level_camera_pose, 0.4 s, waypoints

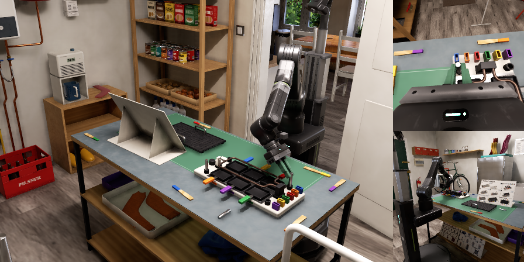R 388 778 1330, 49 71 -51, -72 -1 -70, 12. Base. Camera 875, 0 40 92, 100 -1 0
R597694582549571449428499430012 B500500500

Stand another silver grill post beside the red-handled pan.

R597697583549571449428499430000
